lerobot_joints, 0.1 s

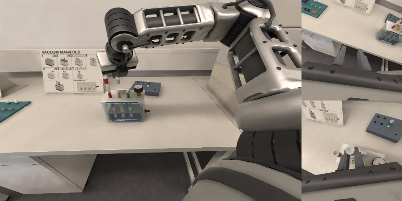R joints 129 43 -109 118 -107 75 82, 505 -163 240, 72 -7 -69, -9 -100 0, 14. L joints 95 93 -59 139 -84 66 27, 373 255 259, 71 -34 -62, -43 -90 0, 32. Torso joints 404. Base. Head -35 36. Camera 111 -50 392, 66 -47 -59, -58 -82 0
{"right_j1.pos": 129.2, "right_j2.pos": 42.9, "right_j3.pos": -109.5, "right_j4.pos": 117.6, "right_j5.pos": -107.4, "right_j6.pos": 74.9, "right_j7.pos": 82.3, "right_grip.pos": 12, "left_j1.pos": 95.2, "left_j2.pos": 93.0, "left_j3.pos": -59.2, "left_j4.pos": 139.3, "left_j5.pos": -84.3, "left_j6.pos": 65.8, "left_j7.pos": 27.2, "left_grip.pos": 29, "t1.pos": 403.9, "forward.pos": 0.0, "left.pos": 0.0, "turn_left.pos": 0.0, "pan.pos": -35.4, "tilt.pos": 36.2}

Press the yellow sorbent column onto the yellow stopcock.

{"right_j1.pos": 128.4, "right_j2.pos": 42.3, "right_j3.pos": -109.3, "right_j4.pos": 119.9, "right_j5.pos": -108.3, "right_j6.pos": 75.1, "right_j7.pos": 85.0, "right_grip.pos": 0, "left_j1.pos": 95.2, "left_j2.pos": 92.9, "left_j3.pos": -59.2, "left_j4.pos": 139.3, "left_j5.pos": -84.4, "left_j6.pos": 65.9, "left_j7.pos": 27.2, "left_grip.pos": 29, "t1.pos": 403.9, "forward.pos": 0.1, "left.pos": 0.0, "turn_left.pos": 0.0, "pan.pos": -35.3, "tilt.pos": 36.2}
